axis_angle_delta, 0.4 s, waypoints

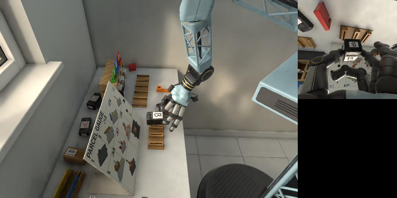R 494 309 129, 26 48 -84, -83 56 6, 48, tips 0 -22 173, 30 87 178, 0 49 182, -30 -25 119. Base. Camera 18 814 840, 57 -48 -67, -65 -76 0

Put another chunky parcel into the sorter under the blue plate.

position: 13.8 -7.8 0.3; rotation: 0.29 0.19 -0.94 3.8; gripper: 3.3; thumb: 0.0 1.4 -0.6; index: 0.0 -0.1 0.0; middle: 0.0 -2.3 -0.3; ring: 0.0 0.0 0.0
base: 0.0 0.0 0.0
